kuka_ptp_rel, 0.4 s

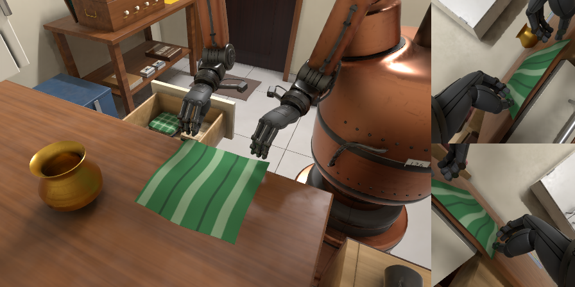R joints 68 46 -3 123 -72 -68 -9, 330 -423 897, 54 5 -84, 83 7 55, 12, tips 12 27 104, 18 52 105, 3 52 105, -10 52 102. L joints -67 86 1 104 58 -71 -13, 326 -263 897, 52 -13 -84, -81 22 -54, 12, tips 12 -27 104, 17 -51 105, 3 -52 105, -10 -52 102. Torso joints 206. Camera 763 -144 1319, -66 -34 -67, -45 89 -1

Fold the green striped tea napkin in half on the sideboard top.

R: PTP_REL {A1 0.14, A2 1.02, A3 -0.04, A4 -0.77, A5 -0.04, A6 -0.17, A7 -0.21}
R: GRIP(27.4)
R: SET_thumb({thumb_x 1.3, thumb_y -13.0, thumb_z 0.0})
R: SET_index({index_x 0.0, index_y 12.6, index_z -0.7})
R: SET_middle({middle_x 0.0, middle_y 13.0, middle_z -0.3})
R: SET_ring({ring_x 0.0, ring_y 12.1, ring_z 0.0})
L: PTP_REL {A1 0.00, A2 0.41, A3 -0.01, A4 -0.35, A5 -0.01, A6 -0.03, A7 0.04}
L: GRIP(26.3)
L: SET_thumb({thumb_x -0.1, thumb_y 12.0, thumb_z 0.0})
L: SET_index({index_x 0.0, index_y -12.0, index_z 0.0})
L: SET_middle({middle_x 0.1, middle_y -12.3, middle_z -0.6})
L: SET_ring({ring_x 0.0, ring_y -12.1, ring_z 0.0})
